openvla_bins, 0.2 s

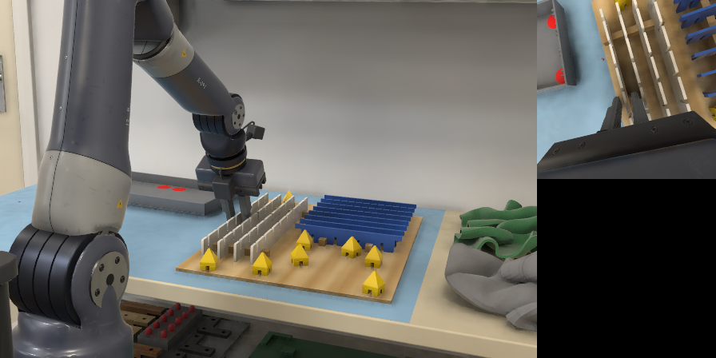R -54 69 1171, 12 79 60, 95 10 -31, 18. Base. Camera 1171, 2 -97 -23

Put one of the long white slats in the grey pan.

128 128 128 128 128 128 4 128 128 128
